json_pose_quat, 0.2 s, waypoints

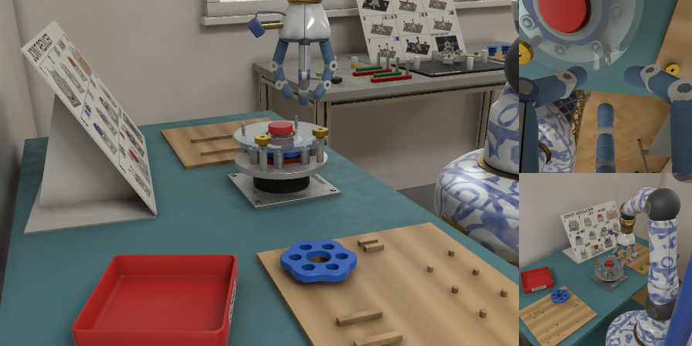R 381 -195 149, 1 -1 -100, -39 -92 1, 40, tips 0 -28 147, 24 14 147, -24 14 147. Base. Camera 758 666 361, -30 -88 -36, -94 33 -3
{"arm": {"position": [0.381, -0.195, 0.149], "rotation": [0.006, 0.980, -0.198, 0.007], "gripper": 0.040, "thumb": [0.000, -0.028, 0.147], "index": [0.024, 0.014, 0.147], "middle": [-0.024, 0.014, 0.147]}, "base": [0.000, 0.000, 0.000]}

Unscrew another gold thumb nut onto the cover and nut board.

{"arm": {"position": [0.392, -0.103, 0.139], "rotation": [-0.003, 0.874, -0.487, 0.003], "thumb": [0.000, -0.029, 0.147], "middle": [-0.024, 0.014, 0.146]}}
